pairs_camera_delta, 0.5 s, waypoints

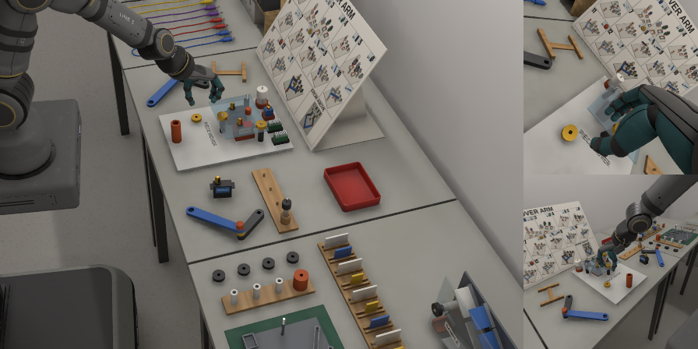R -140 -177 1651, -4 71 71, 91 -27 33, 37, tips 13 15 104, 18 64 105, 3 64 105. Camera 1134, 4 -71 -71

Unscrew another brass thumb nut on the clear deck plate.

position x=+23 y=+7 z=-8 rotation rx=-1.4 ry=+26.1 rz=+25.5 grip=-1 thumb thumb_x=+0 thumb_y=+0 thumb_z=+0 index index_x=+0 index_y=+1 index_z=+0 middle middle_x=+0 middle_y=+0 middle_z=+0
